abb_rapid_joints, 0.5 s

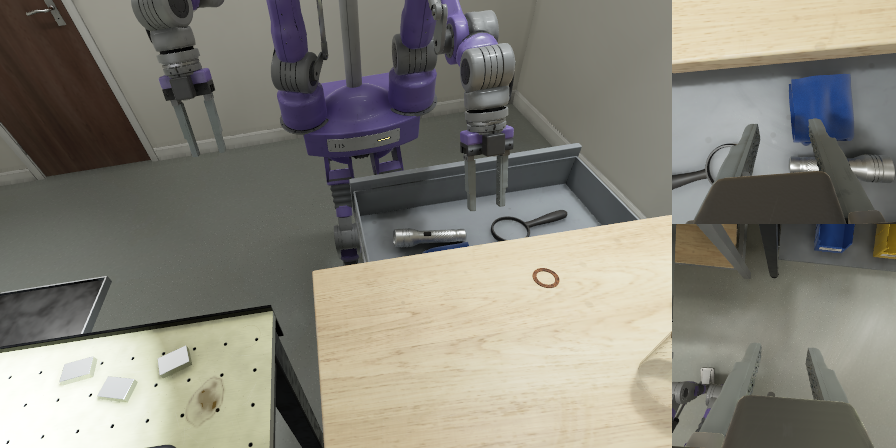R joints 25 -3 87 10 69 -27, 417 -345 309, 26 0 -97, 0 -100 0, 40. L joints -1 15 108 -1 60 2, 549 165 177, 37 0 -93, 0 -100 0, 44. Torso joints 272. Camera 1061 -115 682, -71 -1 -70, 10 99 -12
T_ROB_R: MoveAbsJ [24.9,-2.7,86.9,10.4,68.6,-27.0], vmax, fine, tool0;
T_ROB_R: g_MoveTo 40.3;
T_ROB_L: MoveAbsJ [-1.4,14.5,107.6,-1.1,59.6,1.9], vmax, fine, tool0;
T_ROB_L: g_MoveTo 44.0;
Set_torso [271.9];

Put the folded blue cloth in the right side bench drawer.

T_ROB_R: MoveAbsJ [24.9,-2.7,86.9,10.4,68.7,-27.1], vmax, fine, tool0;
T_ROB_L: MoveAbsJ [-5.6,26.7,121.4,-3.6,58.0,6.4], vmax, fine, tool0;
